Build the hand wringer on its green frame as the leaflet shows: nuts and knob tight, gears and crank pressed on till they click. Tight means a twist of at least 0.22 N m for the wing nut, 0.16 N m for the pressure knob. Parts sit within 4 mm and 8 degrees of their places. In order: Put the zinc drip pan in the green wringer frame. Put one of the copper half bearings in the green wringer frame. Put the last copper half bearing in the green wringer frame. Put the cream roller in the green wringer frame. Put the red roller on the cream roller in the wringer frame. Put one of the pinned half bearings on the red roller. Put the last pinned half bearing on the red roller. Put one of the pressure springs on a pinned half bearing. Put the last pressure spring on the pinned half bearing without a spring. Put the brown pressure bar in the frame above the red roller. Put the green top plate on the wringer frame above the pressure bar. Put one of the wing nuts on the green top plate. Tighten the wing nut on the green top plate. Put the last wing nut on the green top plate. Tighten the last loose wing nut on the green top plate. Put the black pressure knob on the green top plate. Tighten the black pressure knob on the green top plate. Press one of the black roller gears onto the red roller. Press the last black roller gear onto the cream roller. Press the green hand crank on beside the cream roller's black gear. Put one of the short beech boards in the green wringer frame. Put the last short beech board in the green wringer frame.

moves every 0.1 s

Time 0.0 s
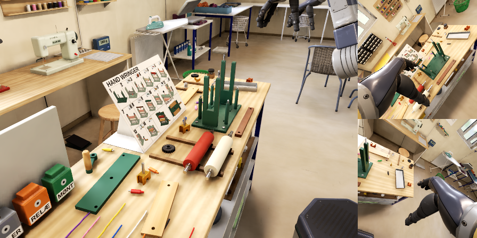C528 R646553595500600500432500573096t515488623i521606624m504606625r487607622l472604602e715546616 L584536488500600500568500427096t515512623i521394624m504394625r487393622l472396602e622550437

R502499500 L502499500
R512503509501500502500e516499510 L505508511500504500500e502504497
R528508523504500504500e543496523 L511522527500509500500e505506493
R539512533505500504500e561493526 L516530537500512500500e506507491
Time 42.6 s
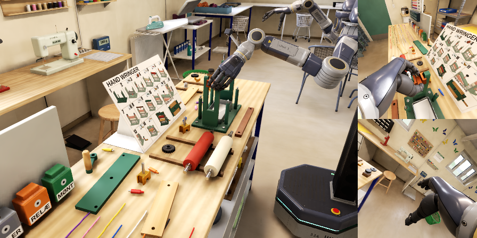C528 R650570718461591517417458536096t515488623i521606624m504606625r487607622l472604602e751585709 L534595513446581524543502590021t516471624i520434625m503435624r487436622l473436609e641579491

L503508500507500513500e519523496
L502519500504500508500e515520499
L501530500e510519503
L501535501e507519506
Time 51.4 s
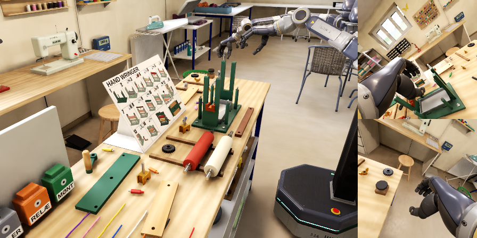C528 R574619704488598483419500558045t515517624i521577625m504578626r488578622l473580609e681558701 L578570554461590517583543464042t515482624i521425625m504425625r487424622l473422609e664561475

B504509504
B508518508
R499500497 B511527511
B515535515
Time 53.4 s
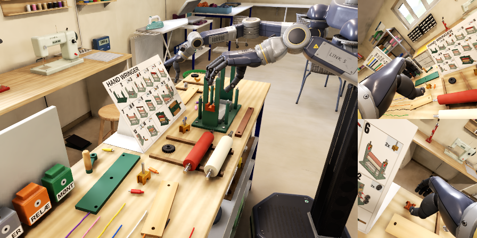C528 R488619589493598481406500535045t515517624i521577625m504578626r488578622l473580609e593558614 L531570444458590506589543487042t515482624i521425625m504425625r487424622l473422609e634561391

hold
hold
hold
hold
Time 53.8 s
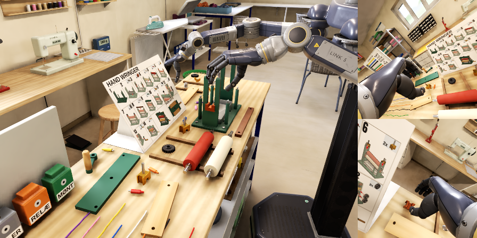C528 R489619589493598480406500535045t515517624i521577625m504578626r488578622l473580609e593558614 L531570445458590506589543486042t515482624i521425625m504425625r487424622l473422609e635561391

hold
hold
hold
hold
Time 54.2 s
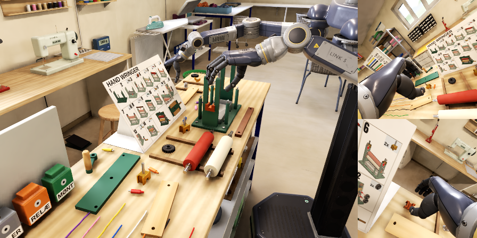C528 R489619589493598480406500535045t515517624i521577625m504578626r488578622l473580609e593558614 L531570445458590506589543486042t515482624i521425625m504425625r487424622l473422609e635561391

R501501501
R501512503
R501523506
R501520505
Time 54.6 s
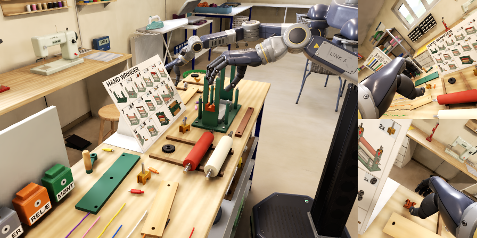C528 R489625591493598480406500535045t515517624i521577625m504578626r488578622l473580609e593562613 L531570445458590506589543486042t515482624i521425625m504425625r487424622l473422609e635561391

R502512503
R502507502
R501505501
hold
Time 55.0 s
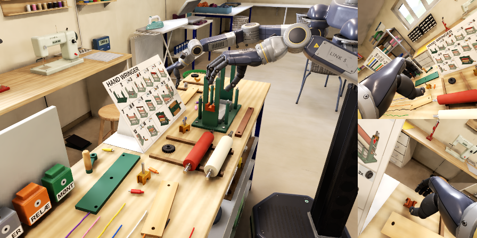C528 R488629591493598480406500535045t515517624i521577625m504578626r488578622l473580609e593564613 L531570445458590506589543486042t515482624i521425625m504425625r487424622l473422609e635561391

hold
R502499501
hold
hold
hold
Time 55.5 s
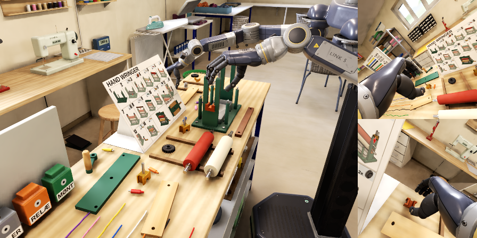C528 R489629591493598480406500535045t515517624i521577625m504578626r488578622l473580609e593564613 L531570445458590506589543486042t515482624i521425625m504425625r487424622l473422609e635561391

hold
hold
R501514500
R501528499500501500500e496513491
R501530499
